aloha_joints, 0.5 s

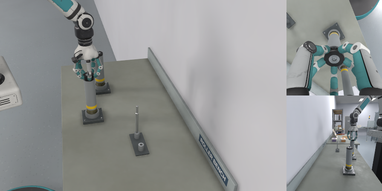R joints 0 12 126 0 42 -76, 471 3 243, 0 0 -100, 25 97 0, 42, tips 0 -29 146, 27 -9 146, 17 24 146, -18 23 146, -28 -9 146. Torso joints 746. Base. Camera 60 -1098 883, 45 71 -54, 85 -53 2
[-0.004, 0.208, 2.204, 0.004, 0.727, -1.319, 0.27, 0.000, -0.029, 0.146, 0.027, -0.009, 0.146, 0.017, 0.024, 0.146, -0.018, 0.023, 0.146, -0.028, -0.009, 0.146, 0.746, 0.000, 0.000, 0.000]

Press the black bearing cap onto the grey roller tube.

[-0.004, 0.250, 2.213, 0.004, 0.676, -1.320, 0.17, 0.000, -0.002, 0.131, -0.008, 0.003, 0.123, -0.007, -0.004, 0.123, 0.006, -0.007, 0.121, 0.009, 0.001, 0.122, 0.746, 0.000, 0.000, 0.000]
